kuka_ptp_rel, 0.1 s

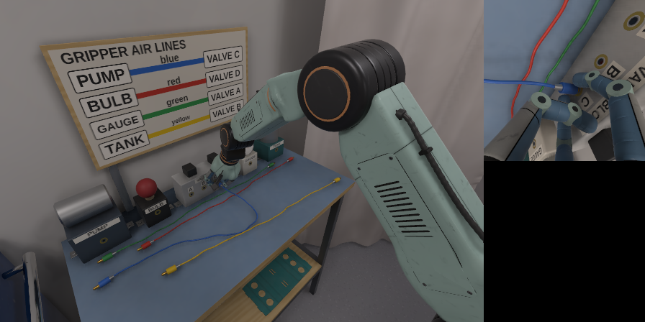R joints 18 28 92 13 26 -16, 590 -180 50, 40 -8 -91, 89 -19 41, 32, tips 0 29 102, 19 10 146, -19 11 146. Torso joints 200. Base. Camera 142 269 564, 51 -66 -55, -80 -60 -3

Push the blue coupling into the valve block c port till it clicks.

PTP_REL {A1 0.05, A2 -0.68, A3 1.63, A4 0.48, A5 -1.43, A6 -0.64}
GRIP(31.4)
SET_index({index_x 0.5, index_y 1.2, index_z 1.0})
SET_middle({middle_x 0.5, middle_y 0.0, middle_z 1.0})
